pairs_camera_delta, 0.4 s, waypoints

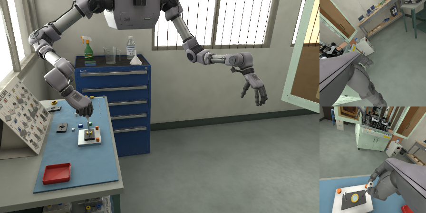R -350 40 1206, 3 77 63, 94 19 -28, 2, tips 14 34 124, 21 56 125, 5 45 62, -12 43 55, -28 40 51. L 488 -37 1350, -3 91 41, -49 -37 79, 96, tips 15 12 123, 26 -105 124, 5 -106 125, -16 -106 122, -40 -102 103. Base. Camera 703, 3 -91 -41

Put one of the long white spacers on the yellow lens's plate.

R: position x=-1 y=+7 z=+4 grip=-2 thumb thumb_x=+3 thumb_y=+14 thumb_z=-4 index index_x=-1 index_y=-13 index_z=-5 middle middle_x=+0 middle_y=+0 middle_z=+0 ring ring_x=+0 ring_y=-1 ring_z=+1 little little_x=+0 little_y=+0 little_z=+0 | L: position x=+0 y=+0 z=+0
